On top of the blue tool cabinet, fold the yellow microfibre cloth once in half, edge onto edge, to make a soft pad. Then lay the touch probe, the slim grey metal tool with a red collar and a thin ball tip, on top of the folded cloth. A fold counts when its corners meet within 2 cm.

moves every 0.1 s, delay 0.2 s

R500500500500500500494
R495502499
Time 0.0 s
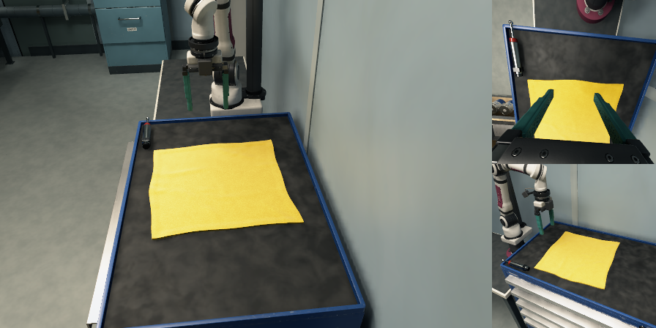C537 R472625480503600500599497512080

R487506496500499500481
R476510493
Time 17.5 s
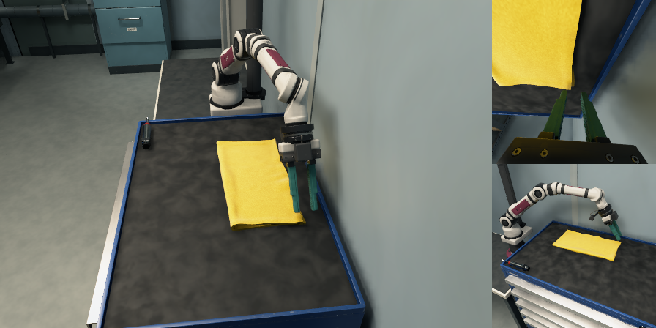C537 R527643408517583447598491517031

R464488528507500504505
R458499534509499508500
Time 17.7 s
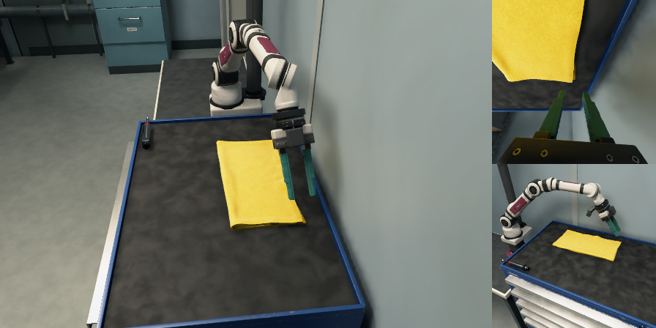C537 R522637412520583448598487517033

R457502537509499509500
R458502537509500508500
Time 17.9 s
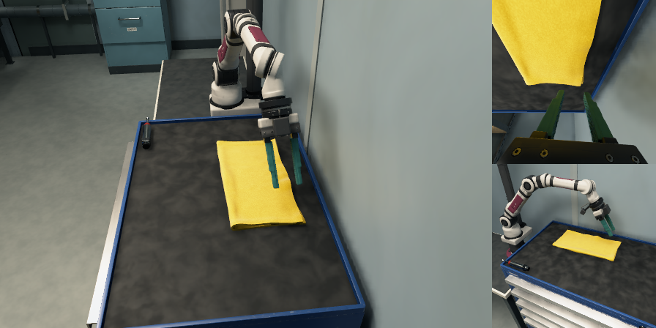C537 R516636417517586452598490517038

R459500536509500506500
R458500536509500504500
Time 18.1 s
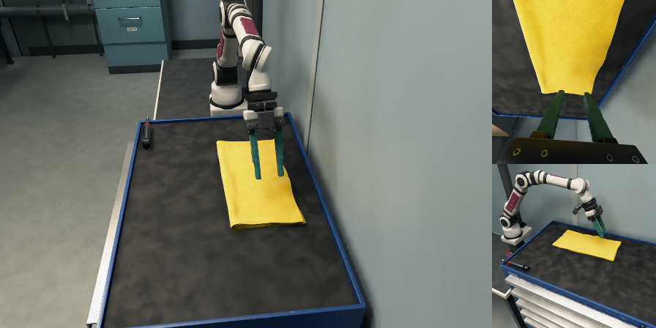C537 R505636427511590458598496517038

R458500537509501502505
R458501536508501502500
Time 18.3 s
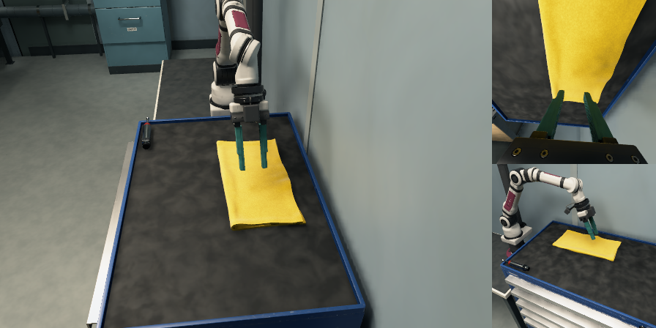C537 R498636432510592462598497517038

R457502534508500502500
R457503534508500502497
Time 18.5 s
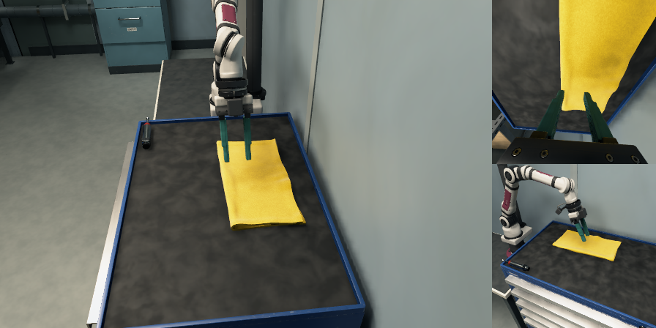C537 R487636441508594467599497517043

R457502533508500502500
R457501534508500502500
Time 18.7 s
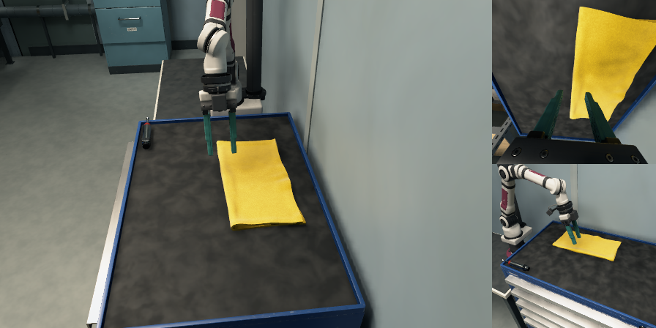C537 R480636446508595471599497517043

R458501535509500502500
R458501535509500502500
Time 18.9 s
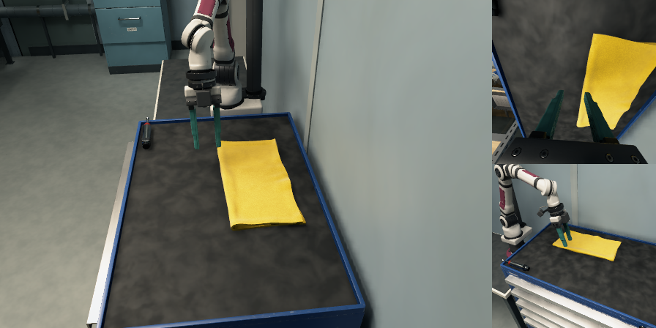C537 R471636453507597476599497517040

R459501535508500502500
R458502536508500502500
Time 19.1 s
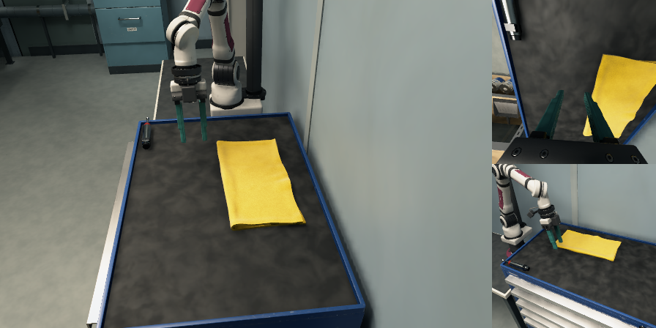C537 R462636461507598481599497517040

R457502535508500502500
R457503535508500502500
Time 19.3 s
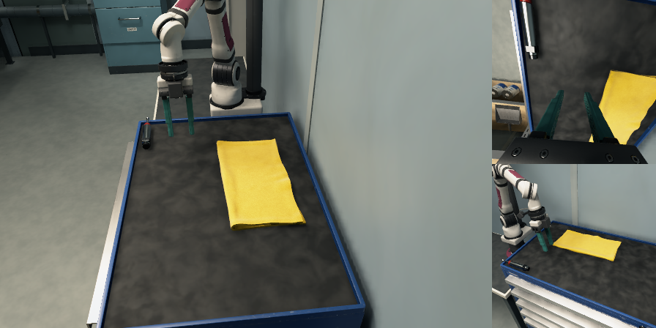C537 R453636468506599486599496517040

R458503535508500502500
R462508531508500502500
